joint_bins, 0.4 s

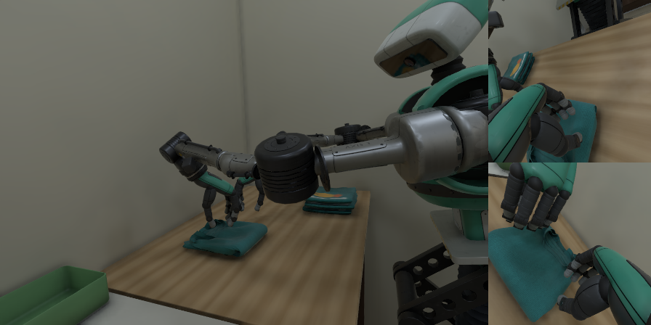R joints 85 39 -81 108 46 -67 52, 558 -41 889, 9 0 -100, 93 36 8, 30, tips 15 24 124, 21 70 125, 4 70 126, -13 70 122, -27 72 109. L joints 89 20 -69 49 104 -106 -108, 569 119 897, 6 0 -100, 76 65 4, 30, tips 15 -24 125, 21 -69 126, 4 -70 125, -13 -70 121, -27 -71 109. Torso joints 205. Base. Camera 205 773 1160, 40 -90 -15, -92 -40 -6

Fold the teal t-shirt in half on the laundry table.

123 124 122 138 107 110 166 82 128 128 128 128 128 128 128 128 128 128 128 128 128 128 128 125 123 120 134 119 115 94 81 128 128 128 128 128 128 128 128 128 128 128 128 128 127 128 129 128 128 128
